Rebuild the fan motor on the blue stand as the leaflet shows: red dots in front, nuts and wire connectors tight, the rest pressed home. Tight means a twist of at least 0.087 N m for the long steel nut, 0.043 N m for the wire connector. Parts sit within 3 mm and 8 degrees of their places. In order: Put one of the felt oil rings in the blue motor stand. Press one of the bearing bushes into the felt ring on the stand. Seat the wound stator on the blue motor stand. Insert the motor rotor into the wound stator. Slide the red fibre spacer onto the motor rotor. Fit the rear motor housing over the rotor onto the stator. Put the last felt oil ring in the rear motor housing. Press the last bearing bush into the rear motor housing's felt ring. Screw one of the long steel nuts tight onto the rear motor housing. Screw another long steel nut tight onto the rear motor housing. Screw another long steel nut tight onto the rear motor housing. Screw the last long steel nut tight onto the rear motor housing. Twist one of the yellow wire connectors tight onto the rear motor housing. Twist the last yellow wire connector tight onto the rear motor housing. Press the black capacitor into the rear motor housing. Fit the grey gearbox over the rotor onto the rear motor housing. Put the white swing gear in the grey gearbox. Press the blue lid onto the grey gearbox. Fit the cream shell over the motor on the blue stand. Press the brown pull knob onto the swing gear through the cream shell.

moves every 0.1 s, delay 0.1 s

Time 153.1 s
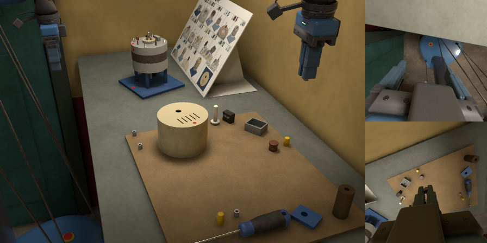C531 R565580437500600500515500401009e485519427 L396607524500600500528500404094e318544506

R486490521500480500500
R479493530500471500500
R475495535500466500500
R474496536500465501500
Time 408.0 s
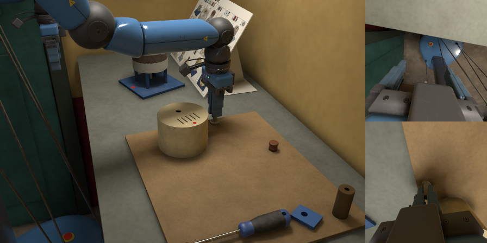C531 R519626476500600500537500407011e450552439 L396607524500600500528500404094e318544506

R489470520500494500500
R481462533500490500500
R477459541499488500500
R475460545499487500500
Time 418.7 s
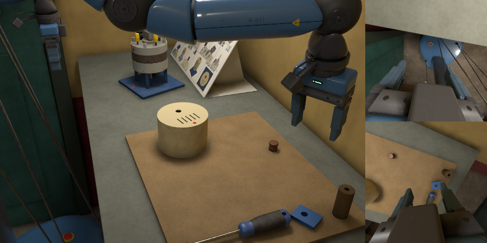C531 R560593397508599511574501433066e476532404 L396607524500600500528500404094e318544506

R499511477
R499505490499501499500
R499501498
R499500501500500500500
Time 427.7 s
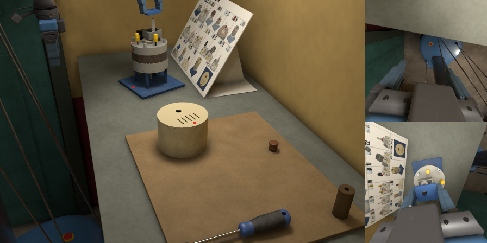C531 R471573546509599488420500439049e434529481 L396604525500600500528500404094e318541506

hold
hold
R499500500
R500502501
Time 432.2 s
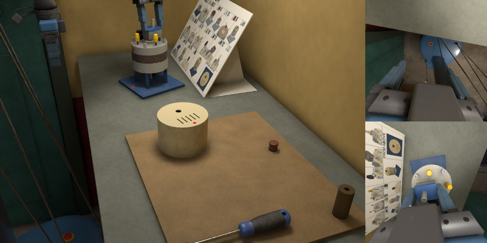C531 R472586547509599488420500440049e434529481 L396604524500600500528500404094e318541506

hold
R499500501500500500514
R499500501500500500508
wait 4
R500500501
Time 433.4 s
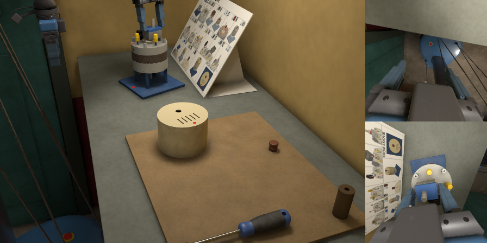C531 R471586548509599488420500440057e434529481 L396604525500600500528500404094e318541506

hold
hold
hold
R502493498500498500500
R505487494500495501537
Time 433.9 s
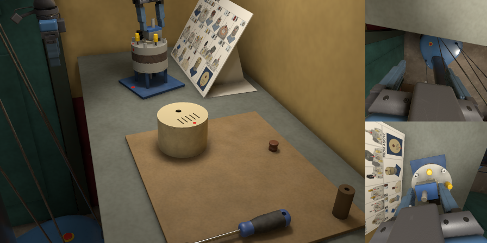C531 R471586547509599488420500440057e434529481 L396604524500600500528500404094e318541506

R516491482499486503500
R526499469499476505500
R531505460499469506500
R531510455499466506500
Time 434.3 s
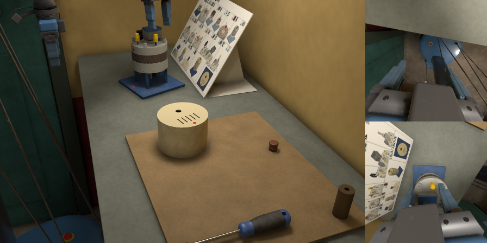C531 R480583538507599489440496420063e437533476 L396604525500600500528500404094e318541506

R529511453499465505500
R527511452499465505500
R523512450499464505500
R518512449500464505500
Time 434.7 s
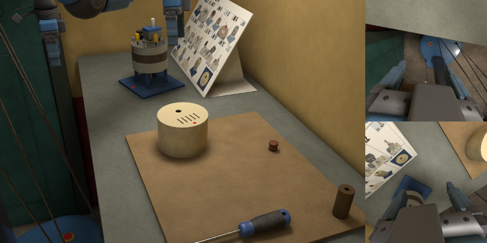C531 R493588517504600491489492401094e441542462 L396604524500600500528500404094e318541506

R514511448500465504500
R512510448500465504500
R509510449501464503500
R507511450501464503500
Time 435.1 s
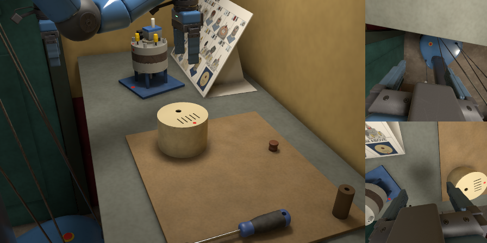C531 R499592497502600493537493407094e440550448 L396604524500600500528500404094e318541506

R503511449501465503500
R500510450501465502500
R497510451501464501500
R495510452502464501500
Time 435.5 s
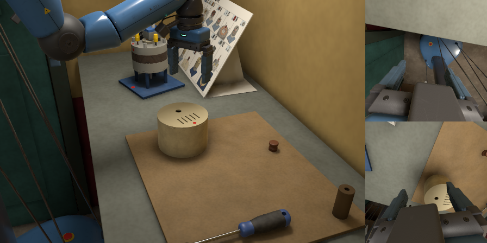C531 R501598472500600497584498445094e435556434 L396604524500600500528500404094e318541506

R492511456502466501500
R491512462501469500500
R492511473500477500500
R495509484500487500500
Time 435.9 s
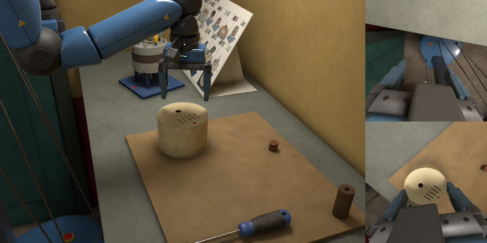C531 R497603453500600500600500492094e426560425 L396604524500600500528500404094e318541506

R498505493500494500500
hold
hold
R499507500499500500500
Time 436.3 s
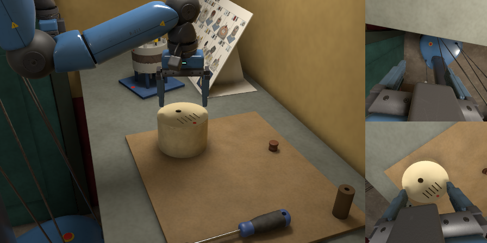C531 R497605450500600501600500500094e423561423 L396604524500600500528500404094e318541506

R498514499
R498515499
R500513500
R500511500
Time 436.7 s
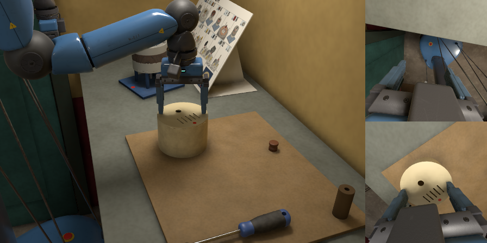C531 R496610450500600500600500500094e422561422 L396604524500600500528500404094e318541506

R500509500
R500510500
R500512500500503500500
R500512500500514500500
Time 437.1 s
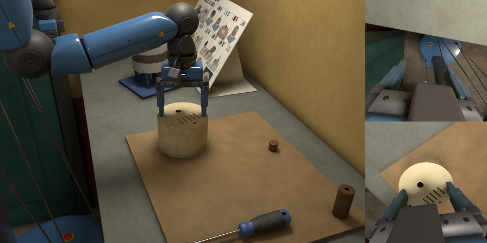C531 R496611450500600500600500500094e422561422 L395604524500600500528500404094e318541506

R500512500500527500500
R500512500499533500500
R500512499499535500500
R499512499500535500500
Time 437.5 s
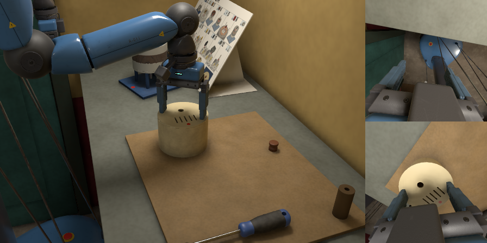C531 R496611451500600500593500463094e423561423 L395604524500600500528500404094e318541506

R499512498500535500500
R499512498499535500500
R499512499499535500500
R500512499499535500500
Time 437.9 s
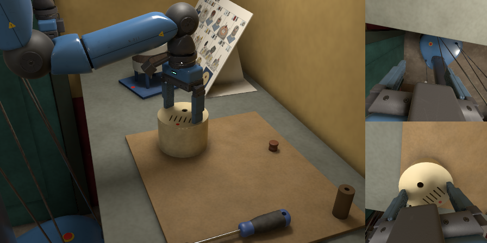C531 R496611451500600500563500422094e422561422 L395604524500600500528500404094e318541506

R500512499499536500500
R499512499499536500500
R499513498499535500500
R499513498500535500500
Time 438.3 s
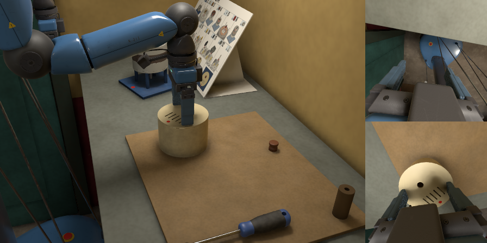C531 R496611451500600500523500403094e422561422 L395604524500600500528500404094e318541506

R499513498500535500500
R499512499500535500500
R499512499500535500500
R499512499500535501500
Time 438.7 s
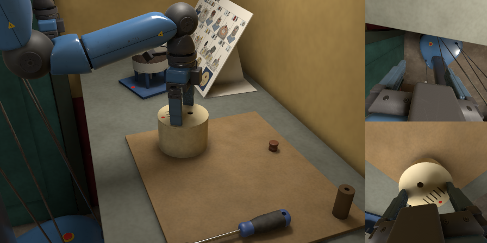C531 R496611450501600500466500406094e422561422 L395604524500600500528500404094e318541506

R499512499500533500500
R499509499500521500500
R499506499
R499499499500503500500
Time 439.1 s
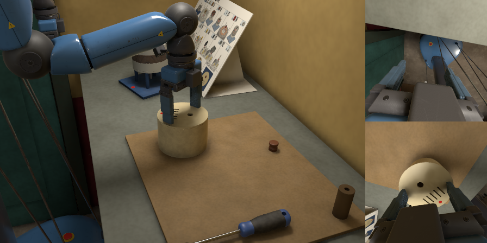C531 R496611450500600500435500424094e422561422 L395604524500600500528500404094e318541506

R499491499
R500485499
R500485499
hold
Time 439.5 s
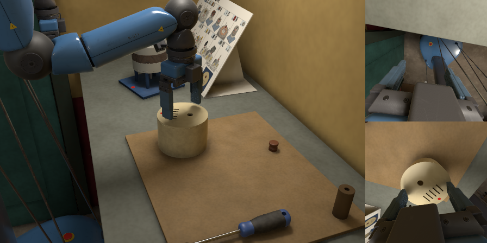C531 R496607450500600500434500425094e422561422 L396604524500600500528500404094e318541506

R500498500
R500500500
hold
L502500499
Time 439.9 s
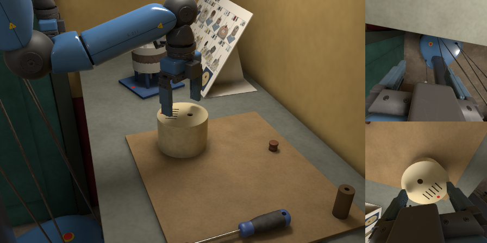C531 R496606450501600500434500425094e422561422 L396604524500600500528500404094e318541506

R500498500 L508500497501501499500
R500496499500499499500 L517501493501502498460
R501496497500497498500 L533501487502503496460
R501497494500495497500 L547501482502504495460
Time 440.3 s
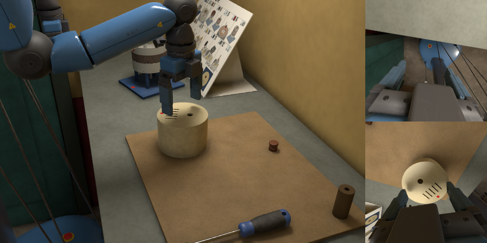C531 R496605449502600500435501424094e422561422 L402604522502600501526501403094e319543514

R502499492500493495500 L556501476502505494500
R503500490499491494460 L559500472502505494460
R502500487499489492460 L559499471502506493460
R502500485499488491460 L557499472502506493460
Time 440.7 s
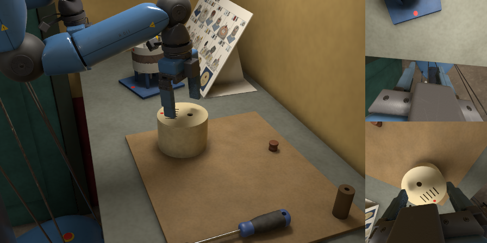C531 R497604446510600500445505417094e418562421 L427604512511599505519503402044e340555528

R501501484498488491460 L556498473501505493463
R502501485497488491460 L557498474501505493500
R502502485496487491460 L557498474500506493500
R502503485495487491460 L557498472500506492500
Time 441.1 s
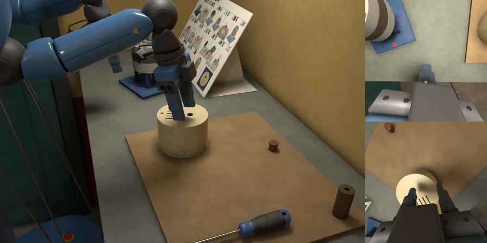C531 R498605439523597500463509408043e410563417 L452604500522597506511504401000e363562524

R503503485495488491465 L557499470500506492500
R502503485495489492500 L556500468499506493500
R501503487495490493500 L556501467498506493500
R501504489495491494500 L554502467498506492500
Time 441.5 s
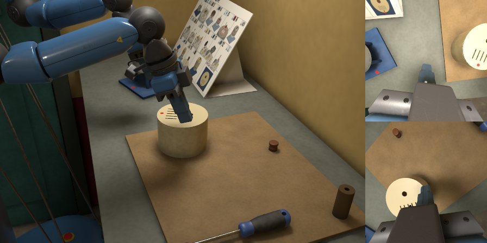C531 R499606433534594498480506402000e402563415 L475604488531595504503503400000e384562517

R500504491495493495500 L551505468498506492500
R500503494496495496500 L546507471498506493500
R501503497498497497500 L532509480498504496500
R501503498 L517511489499502497500
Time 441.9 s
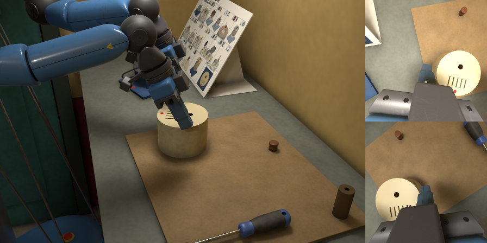C531 R499607429542591496491500400000e397562414 L498606474541591499495501400000e401559508

L506508496
R499500500500499500500 L501502500
R499499501
hold
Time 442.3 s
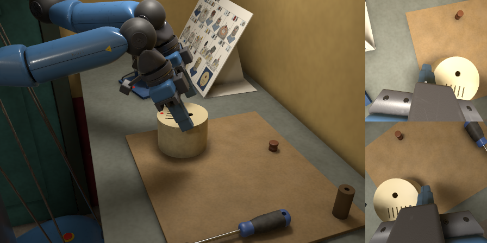C531 R499608428543590497493500400000e396562414 L502609471543590497493500400000e404557507

hold
hold
R500505500500501500500 L500505498500501500500
R500510500 L500510497
R500514500 L499513499500501501500
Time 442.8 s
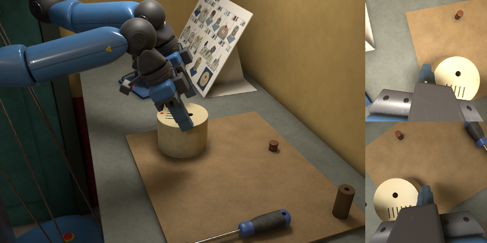C531 R500608429543590497493500400000e396562414 L502609471544590497493500400000e404557507

R500517500 L499516500
R500518500 L500517501
R499517500 L500516500
R499516500 L500515500
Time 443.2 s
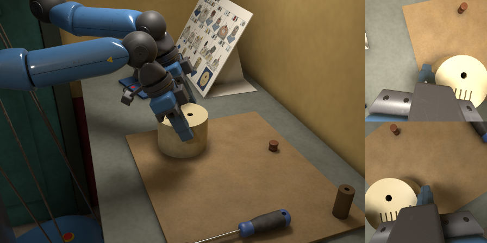C531 R500615429543590496492500400000e396562414 L502615471543590496491500400000e405557506

R500515500 L499513500
R500513500 L499511500
R500510500 L500509499
R500506503 L500506497
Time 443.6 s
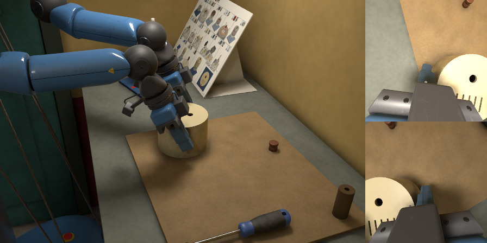C531 R500622429543590496492500400000e396562414 L502622471543590496491500400000e405557506

R501502506 L500502494
R501500507 L499500492
R500499507 L499500493
hold
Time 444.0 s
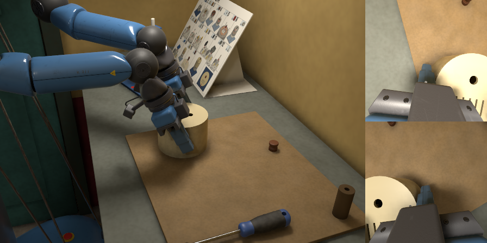C531 R500625430543590496492499400000e397562414 L502624469543590497492500400000e406556505

R501500506
L499500494
hold
R501498505
R501493507 L499494496
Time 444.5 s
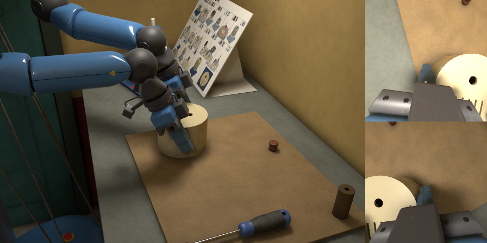C531 R499625431543590497492500400000e397562414 L502624469543590496492500400000e406556505

R501486510 L497487499500499500500
R500477520500497499500 L494478508500497499500
R498471531500495499500 L490472519500495499500
R496468537500494500500 L488469525500493500500
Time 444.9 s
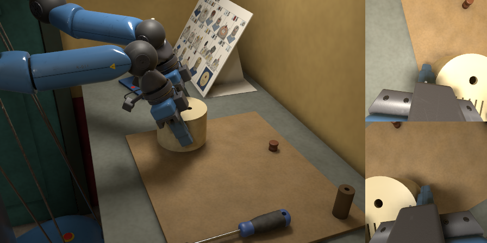C531 R499620433543590497494500400000e397562414 L501619472543590497494500400000e403558507

R496468540500493500500 L488469528500493500500
R497468541500492500500 L487470530500493500500
R496469541501492500500 L486470531501492500500
R495470541501492500500 L485471531501492500500
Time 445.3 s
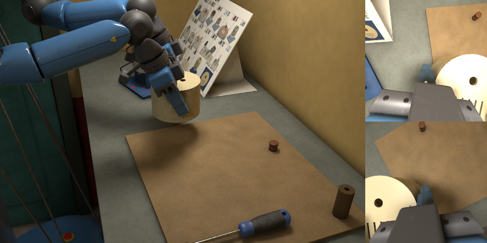C531 R497607448543590501504499400000e400563413 L495606487543590501504499400000e395561513

R495470540500492500500 L485472531501492500500
R494470542500492500500 L485472531501492500500
R494471545501491500500 L484471533501492500500
R494471545501491500500 L485472533500492500500
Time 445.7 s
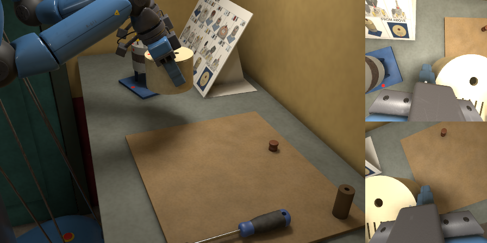C531 R495594464543590506516499401000e406563416 L488594502543590507516499401000e388562517

R495471544501492500500 L486473533500492500500
R496472544500492500500 L486474533501492500500
R496473545500491500500 L484475533501491501500
R494473545501491500500 L485475533501491501500
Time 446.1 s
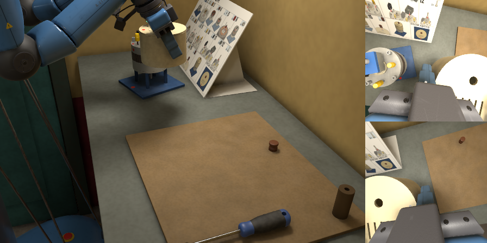C531 R493582481542590511528499404000e415562424 L482582518542590511528499404000e384562519

R493474546501491500500 L486475533501492500500
R491474547501491500500 L485475534501492500500
R490475547500491500500 L484475535501491500500
R489477548500491500500 L485477535501491501500
